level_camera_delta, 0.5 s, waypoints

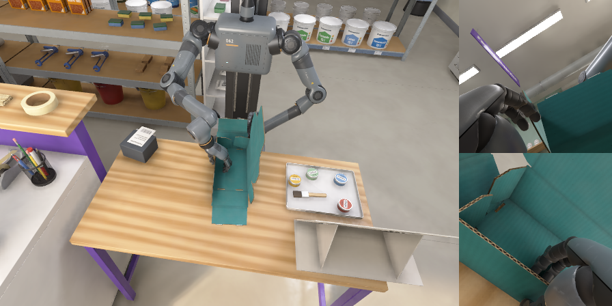R -29 925 794, -18 98 0, 98 18 -6, 37, tips 21 36 122, 27 90 125, 6 89 125, -16 88 121. L 127 889 987, -23 4 -97, -9 99 7, 70, tips 17 -3 123, 28 -90 125, 6 -90 124, -16 -90 121. Base. Camera 1752, 3 73 68, 100 -3 0

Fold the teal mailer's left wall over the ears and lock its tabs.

R500507501501500501486t502509497i500500500m500498501r500499500 L426493491471479493501t500500500i500499500m500500500r500500500 B500500500
